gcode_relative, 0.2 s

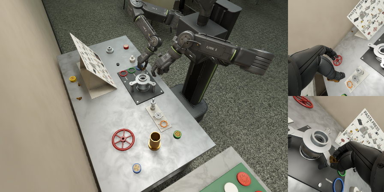R 421 -85 115, 1 0 -100, 100 -6 1, 9, tips 11 26 105, 19 50 106, 5 47 105, -8 36 47, -18 35 43. L 473 191 336, 0 0 -100, -98 19 0, 50, tips 13 -8 105, 20 -71 105, 5 -71 105, -8 -34 56, -18 -33 50. Base. Camera 831 657 916, -29 -52 -80, -87 49 0

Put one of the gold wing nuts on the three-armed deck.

T1 G91 G1 X-0.2 Y-0.3 Z0.4 A0.2 B-0.1 C-8.3 S0.0
T2 G91 G1 X0.0 Y0.0 Z0.0 A0.0 B0.0 C0.0 S50.0
